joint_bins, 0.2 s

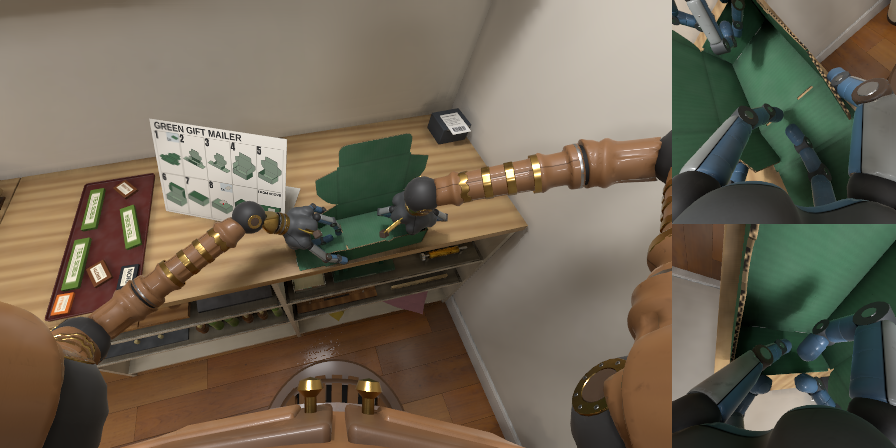R joints 44 87 -126 119 42 -68 100, 626 -221 48, 39 -14 -91, 91 -9 40, 13, tips 0 2 177, 35 0 133, 0 34 132, -35 -1 129. L joints 74 41 -111 112 66 -51 53, 568 20 35, 21 -74 -64, -96 -29 1, 147, tips 0 90 182, 14 0 179, 1 -76 178, -17 0 171. Torso joints 443. Base. Head 1 57. Camera 103 4 823, 54 1 -84, 2 -100 0

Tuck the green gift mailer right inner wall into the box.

128 128 128 128 128 128 128 25 128 127 129 128 128 128 128 128 128 128 128 129 128 128 128 128 128 128 128 171 128 128 128 128 128 128 128 128 128 127 128 129 128 128 128 128 128 128
